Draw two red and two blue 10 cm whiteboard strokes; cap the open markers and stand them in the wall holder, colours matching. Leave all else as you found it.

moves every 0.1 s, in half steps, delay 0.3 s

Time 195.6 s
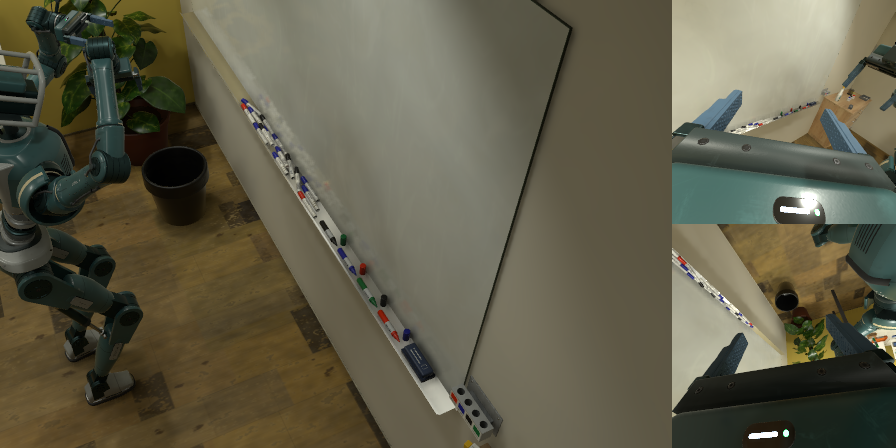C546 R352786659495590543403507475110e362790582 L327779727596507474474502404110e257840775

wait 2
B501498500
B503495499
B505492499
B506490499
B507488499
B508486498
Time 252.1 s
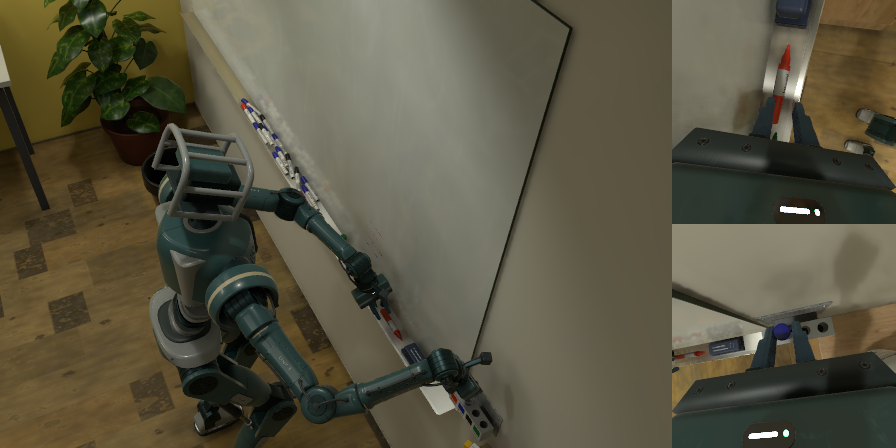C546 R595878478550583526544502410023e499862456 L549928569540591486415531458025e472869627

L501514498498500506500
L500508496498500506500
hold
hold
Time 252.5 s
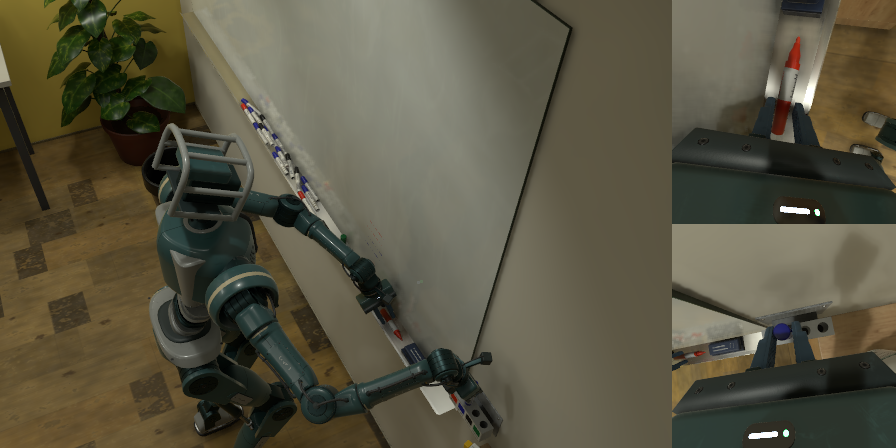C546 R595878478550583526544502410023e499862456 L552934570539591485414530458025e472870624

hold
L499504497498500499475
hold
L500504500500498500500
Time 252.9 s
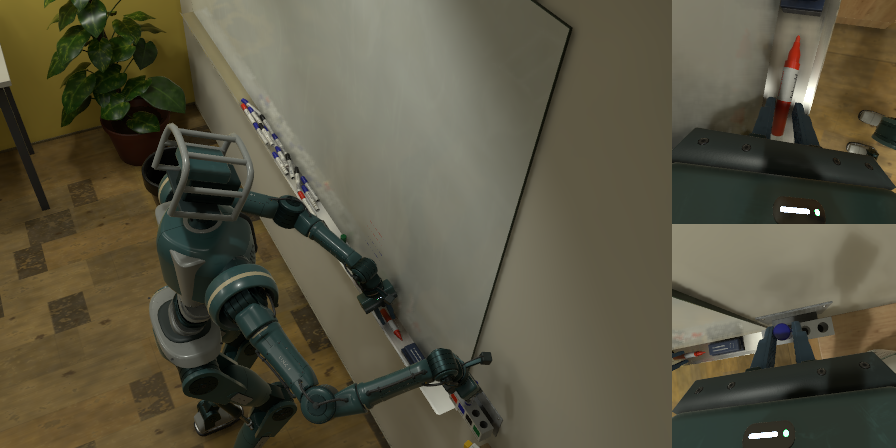C546 R595878478550583526544501410023e499862456 L552934570538591485414529458025e472870624

hold
hold
hold
hold
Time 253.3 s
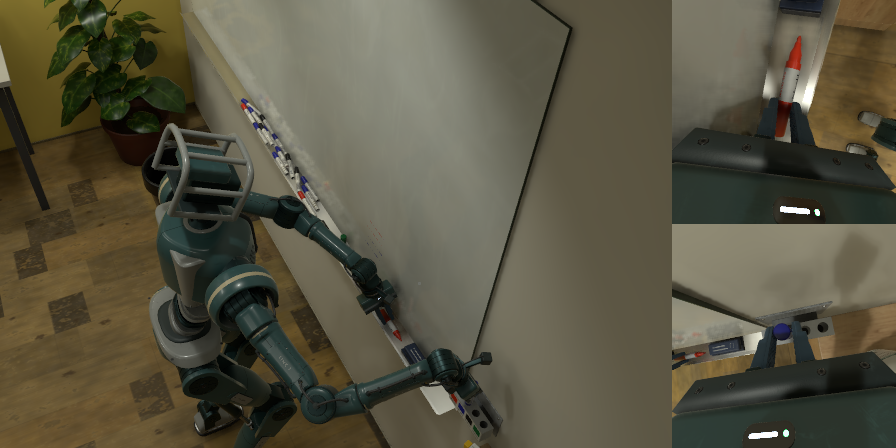C546 R595878478550583526544502410023e499862456 L551934570538591485414529457018e472871624

hold
R503504499500500500515 L494488498
R503504499500500500504 L488470498500500500500
R498498499 L479454511498500499500
R491486496 L464450531496500499500
R479470492 L449460562493498497500
R467462492 L437472585491498496500
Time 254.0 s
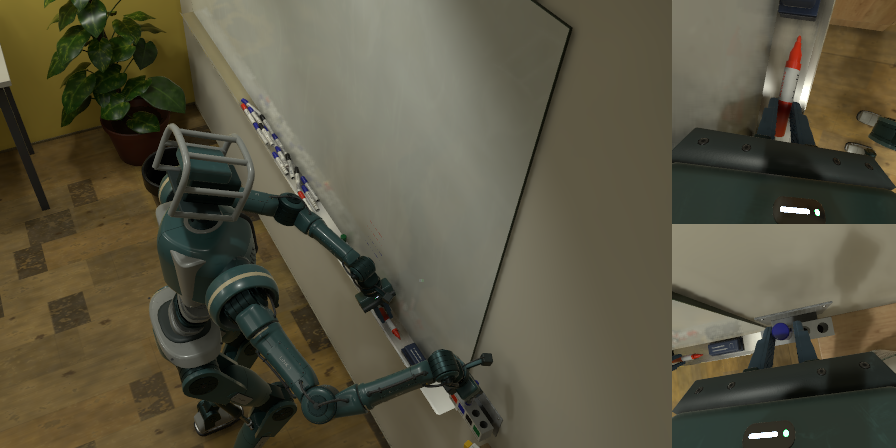C546 R595879478550583526544502410027e499862456 L549929570538591484414529457018e472869629

R446464496 L428482603489498496500
R430474510500500500504 L423488607487498495500
R425494540 L421490611487498495500
R431516570 L422488614487498495500
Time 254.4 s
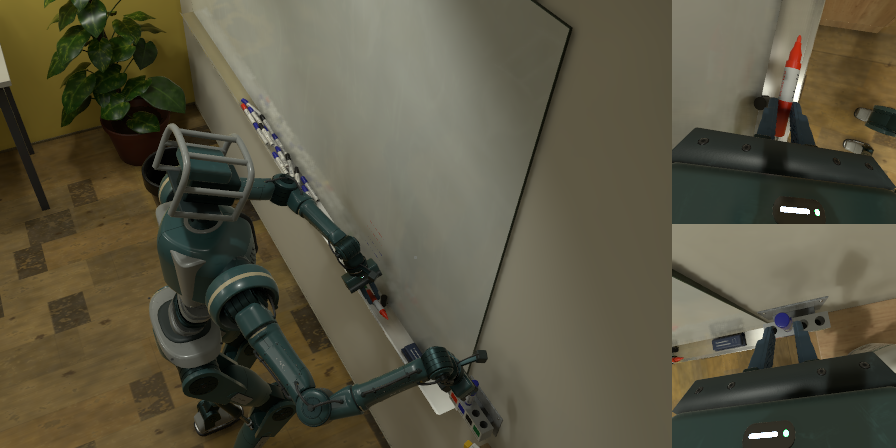C546 R588872476550583526544501410027e494860451 L537922587542589480416529454018e462868653

R439534599 L425488613489498496500
R445542616 L427488613489498496500
R450546624 L426488611487498495500
R453546628 L423486612487498495500
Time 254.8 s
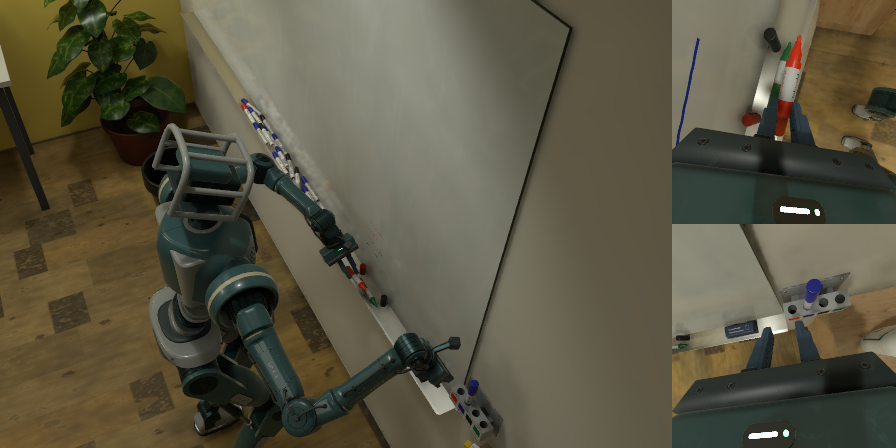C546 R574874489550583525544501410031e487868450 L520920610546585473418528450018e440868677

R453544628e526518527 L426486611488498493500
R451542627e536532541 L430486610490498494500
R451542627e541546561 L433488603489498496500
R451544629 L437488592489498496500
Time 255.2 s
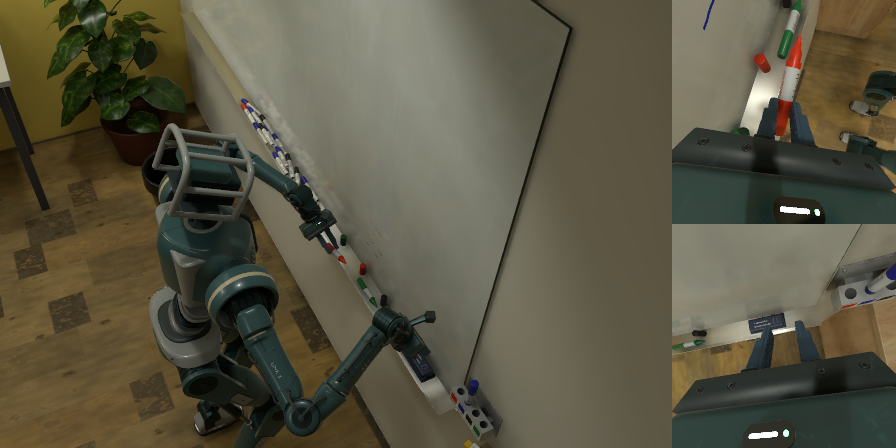C546 R564883516550583525543501410031e490872454 L504917634550580466420527447018e412861689

R451544629 L451490571493498497500
R450544626 L466494551494500498500
R450544626 L483496528
R450544626 L493498512
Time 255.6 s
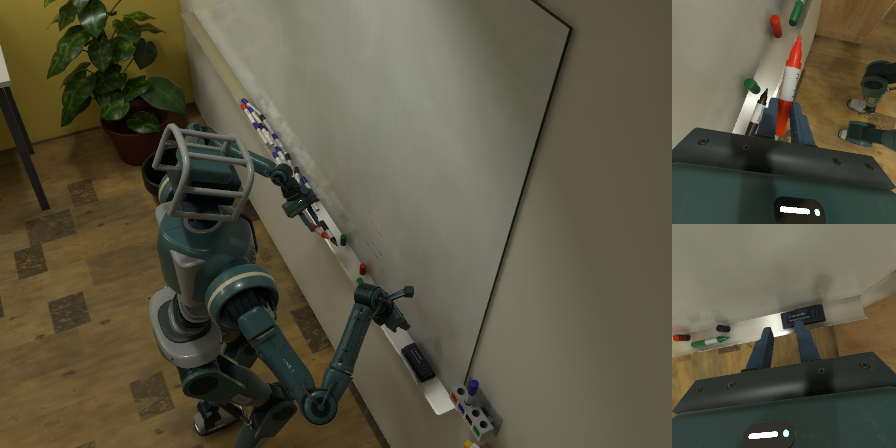C546 R553893543550583525543501410031e499882469 L492914653553576461422526443018e391854691

R451544627
R450546626
R450544626
R450544624
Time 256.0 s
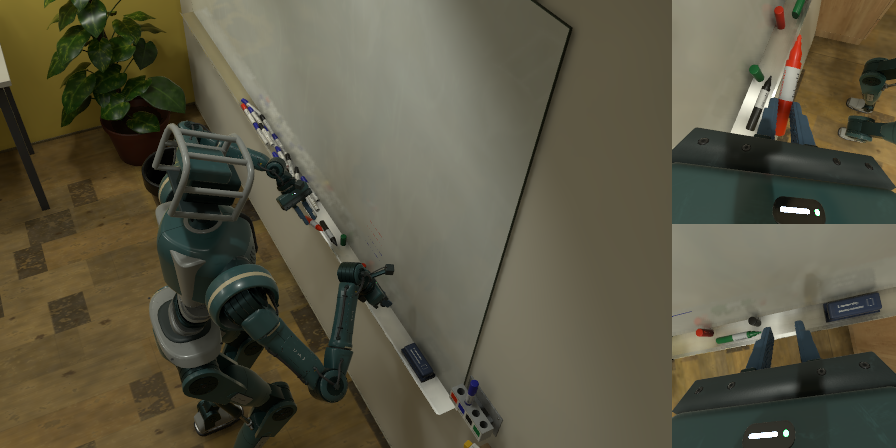C546 R543902570550583525544501410031e503893492 L489913657553575460422525443018e388852691

R452544625
R454544621
R459538608
R467532586
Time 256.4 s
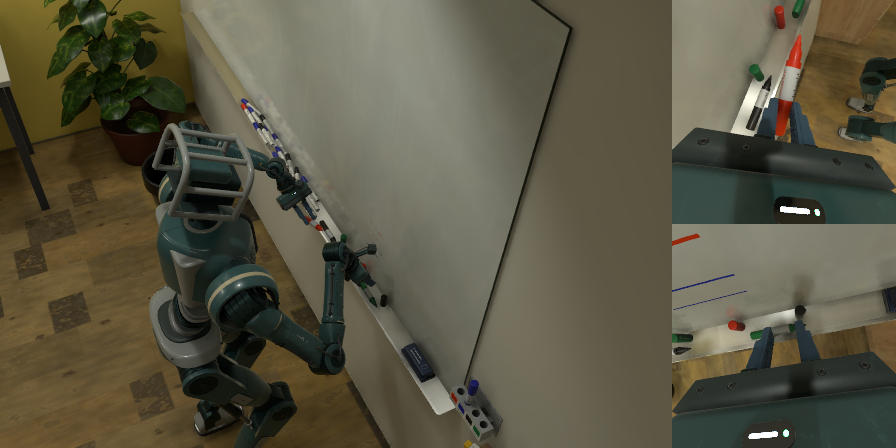C546 R533911596550583525543501410031e501899516 L489914657553575460422525443018e388852691

R480522559e490496543
R489514534
R494508515
hold
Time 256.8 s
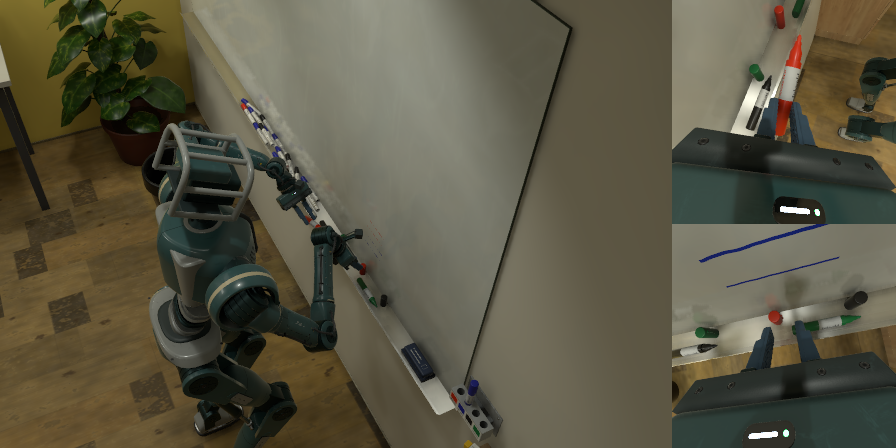C546 R526918615550583525543501410031e496899532 L489914657553575460422525443018e388852691

hold
R500500500
R502502501
R508514501
R519530501502500501500
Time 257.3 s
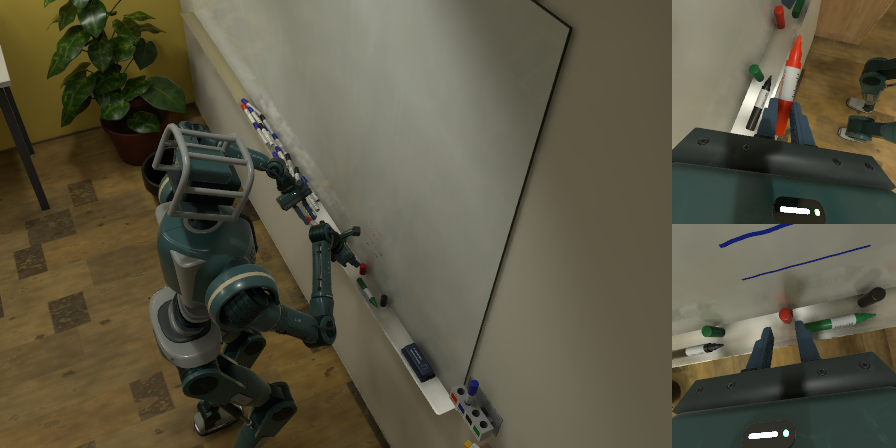C546 R525919617550583526544501410031e496899533 L489914657553575460422525443018e388852691

R528544504
R531550510
R526542510
R517530506
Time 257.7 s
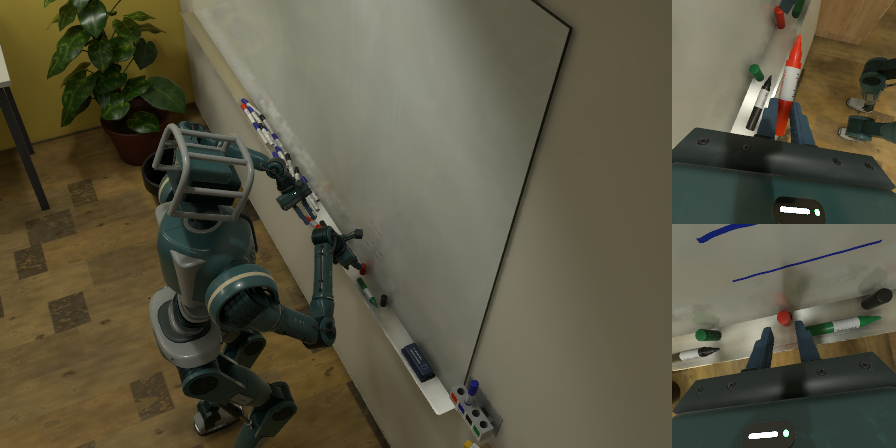C546 R528924618550583526544502410031e496900532 L489914657553575460422525443018e388852691

R509514504
R504508501
hold
hold
